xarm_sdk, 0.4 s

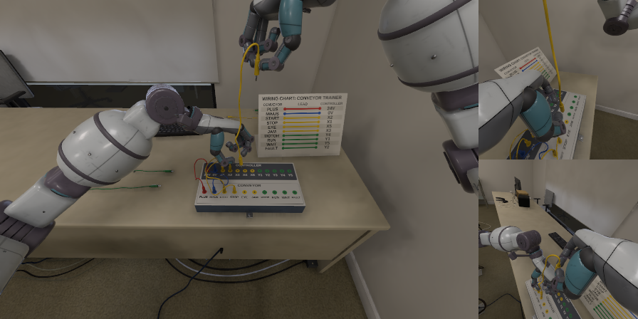R 613 -38 503, -19 29 -94, 76 65 4, 0, tips 24 43 133, 27 68 135, 9 56 79. L 606 3 246, -27 -32 -91, -62 78 -9, 12, tips 24 -36 133, 26 -81 135, 9 -54 93. Base. Head 0 45. Camera 225 1 628, 71 0 -71, 0 -100 0
right.set_servo_cartesian([613.3, -37.6, 503.1, 177.4, -20.0, 131.5])
right.set_gripper_position(0)
right.move_thumb(23.8, 43.4, 133.1)
right.move_index(27.4, 67.6, 135.4)
right.move_middle(8.9, 56.0, 78.7)
left.set_servo_cartesian([606.4, 2.9, 245.7, -174.5, -24.2, -143.7])
left.set_gripper_position(84)
left.move_thumb(23.9, -35.6, 133.2)
left.move_index(25.8, -81.2, 135.0)
left.move_middle(8.8, -54.5, 92.7)
base.move(0.0, 0.0, 0.0)
head.move(-0.1, 45.1)

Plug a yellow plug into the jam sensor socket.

right.set_servo_cartesian([613.7, -38.1, 502.9, 177.4, -20.0, 131.5])
right.move_thumb(26.1, 55.2, 127.6)
right.move_index(29.6, 56.7, 128.5)
right.move_middle(9.0, 56.2, 78.8)
left.set_servo_cartesian([597.5, -4.6, 245.6, -174.3, -24.4, -143.8])
left.set_gripper_position(87)
left.move_thumb(24.1, -34.8, 133.9)
left.move_index(25.8, -80.8, 134.7)
left.move_middle(8.8, -54.5, 92.8)
base.move(0.0, -0.1, 0.0)
